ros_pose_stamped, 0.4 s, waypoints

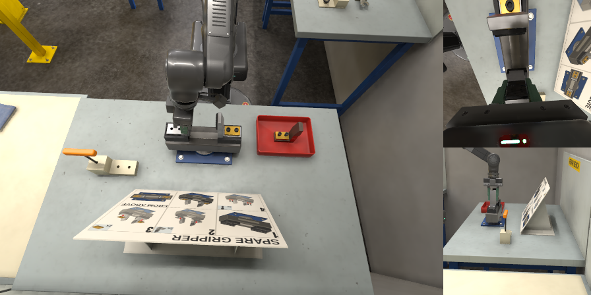R 520 -94 163, -1 -13 -99, 100 -2 0, 36. Camera 830 9 719, -39 1 -92, -1 100 2
pose: {position: {x: 0.5204, y: -0.0939, z: 0.1634}, orientation: {x: 0.712, y: 0.699, z: -0.049, w: 0.046}}
gripper: {position: 0.0358}

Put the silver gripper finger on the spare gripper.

pose: {position: {x: 0.5194, y: -0.0984, z: 0.1605}, orientation: {x: 0.712, y: 0.698, z: -0.049, w: 0.046}}
gripper: {position: 0.0000}
